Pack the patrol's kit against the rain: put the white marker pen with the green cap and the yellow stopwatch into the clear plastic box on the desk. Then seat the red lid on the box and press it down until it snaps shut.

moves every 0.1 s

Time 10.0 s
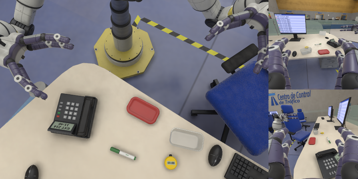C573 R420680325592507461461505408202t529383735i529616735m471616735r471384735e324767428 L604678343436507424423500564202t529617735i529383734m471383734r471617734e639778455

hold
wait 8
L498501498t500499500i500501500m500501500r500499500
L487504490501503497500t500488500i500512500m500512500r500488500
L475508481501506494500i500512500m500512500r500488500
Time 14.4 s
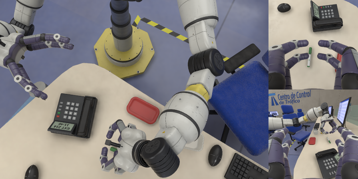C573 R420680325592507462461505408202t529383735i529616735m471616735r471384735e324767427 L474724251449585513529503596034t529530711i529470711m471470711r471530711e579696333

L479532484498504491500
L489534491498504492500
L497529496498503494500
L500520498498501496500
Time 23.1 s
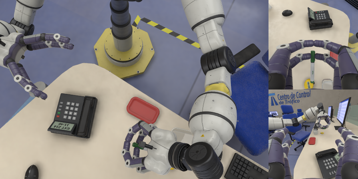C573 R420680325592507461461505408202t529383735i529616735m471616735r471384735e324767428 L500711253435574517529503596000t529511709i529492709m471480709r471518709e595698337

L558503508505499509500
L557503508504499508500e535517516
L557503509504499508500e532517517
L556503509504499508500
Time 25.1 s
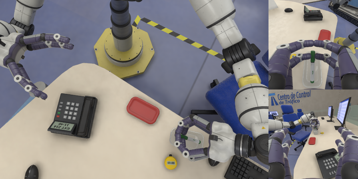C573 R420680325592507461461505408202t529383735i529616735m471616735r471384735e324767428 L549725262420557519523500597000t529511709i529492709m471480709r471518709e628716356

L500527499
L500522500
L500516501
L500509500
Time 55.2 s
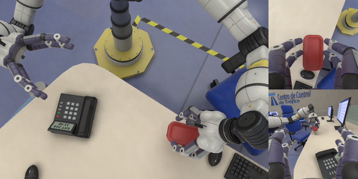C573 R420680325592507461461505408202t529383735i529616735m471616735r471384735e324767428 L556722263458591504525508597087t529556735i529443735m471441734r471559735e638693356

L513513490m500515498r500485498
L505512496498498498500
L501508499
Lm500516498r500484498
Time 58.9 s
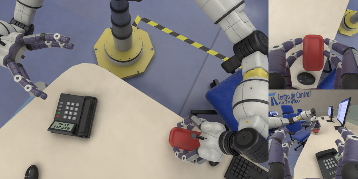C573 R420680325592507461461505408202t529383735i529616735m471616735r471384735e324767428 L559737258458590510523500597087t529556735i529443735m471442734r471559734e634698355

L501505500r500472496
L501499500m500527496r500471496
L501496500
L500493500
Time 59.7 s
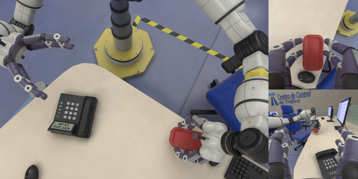C573 R420680325592507461461505408202t529383735i529616735m471616735r471384735e324767428 L559734258457590510523500597088t529556735i529443735m471441735r471558735e634696354

Lm500530495
hold
L500500500m500531494r500470494
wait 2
L500502500m500532494
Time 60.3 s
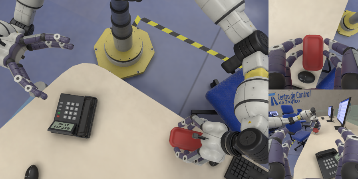C573 R420680325592507461461505408202t529383735i529616735m471616735r471384735e324767428 L559734258457590511523499597087t529556735i529443735m471441735r471558735e633696354

L500504500m500532493r500469494
L500506500m500533493
L500505500
L500503500m500533493r500469493
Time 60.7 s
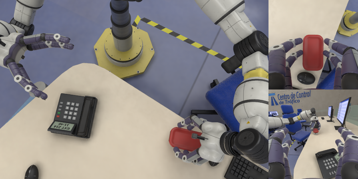C573 R420680325592507461461505408202t529383735i529616735m471616735r471384735e324767428 L559736258457590511523499597087t529556735i529443735m471441735r471558735e634697354

Lr500468493
Lm500534492
hold
Lt500506500i500494500m500528494r500474494
Lt500518500i500482500m500515497r500487497
Lm500511497r500490498
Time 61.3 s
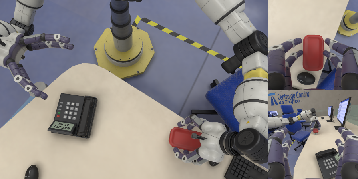C573 R420680325592507461461505408202t529383735i529616735m471616735r471384735e324767428 L559736258457590510523500597100t529563735i529437735m471442734r471559734e634697354

Lm500508498r500492498
Lm500505499r500495499
Lm500502499r500497499
Lm500499500r500500499
Lm500496500r500503500
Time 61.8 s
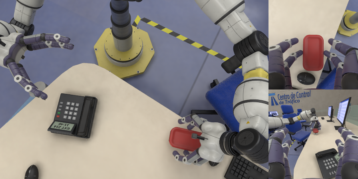C573 R420680325592507461461505408202t529383735i529616735m471616735r471384735e324767428 L559736258457590511523499597123t529574735i529426735m471440734r471561734e634697354

Lm500494500r500505500
Lm500492501r500507501
Lm500489501r500510501
Lm500491501r500509501
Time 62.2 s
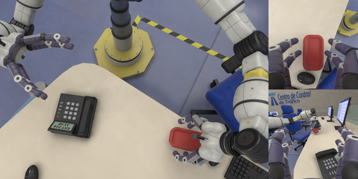C573 R420680325592507461461505408202t529383735i529616735m471616735r471384735e324767428 L559736258457590510523500597123t529574735i529426735m471432735r471568734e634697354

Lm500494500
Lm500497500r500503500
hold
hold
L500496500
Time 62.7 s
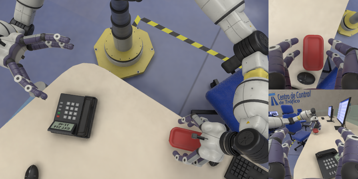C573 R420680325592507461461505408202t529383735i529616735m471616735r471384735e324767428 L559736258457590510523499597123t529574735i529426735m471426735r471574735e634697354

L500491500
L500480500
L500471500
L500461500
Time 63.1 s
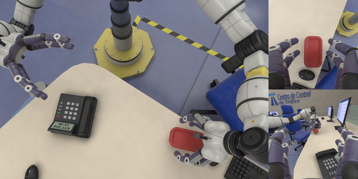C573 R420680325592507461461505408202t529383735i529616735m471616735r471384735e324767428 L559727258457590510523500597123t529574735i529426735m471426735r471574735e633694353

L500456502e497474494
L500456508e504468498
L500459515e510473504
L501466520e515479509
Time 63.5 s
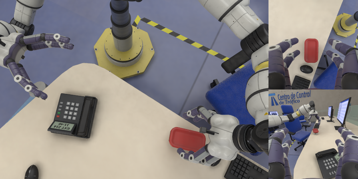C573 R420680325592507461461505408202t529383735i529616735m471616735r471384735e324767428 L559709262458590510522500597123t529574735i529426735m471426735r471574735e634683353

L501474522e517483511
L501481521
L500486517
L500493510
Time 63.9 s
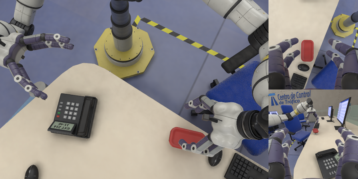C573 R420680325592507461461505408202t529383735i529616735m471616735r471384735e324767428 L559701270458590509522500598123t529574735i529426735m471426735r471574735e641678357

hold
hold
hold
hold
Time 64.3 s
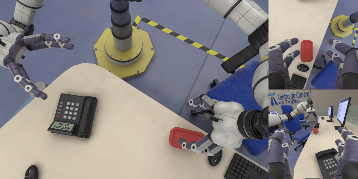C573 R420680325592507461461505408202t529383735i529616735m471616735r471384735e324767428 L559701270457590510523500597123t529574735i529426735m471426735r471574735e641678357

hold
hold
hold
hold
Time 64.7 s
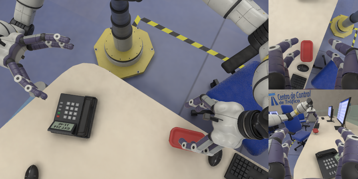C573 R420680325592507461461505408202t529383735i529616735m471616735r471384735e324767428 L559701270457590510523499597123t529574735i529426735m471426735r471574735e641678357

hold
hold
hold
hold
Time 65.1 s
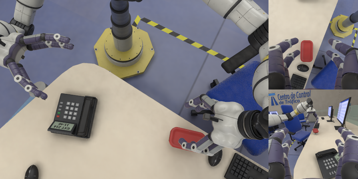C573 R420680325592507461461505408202t529383735i529616735m471616735r471384735e324767428 L559701270457590510523499597123t529574735i529426735m471426735r471574735e641678357

done
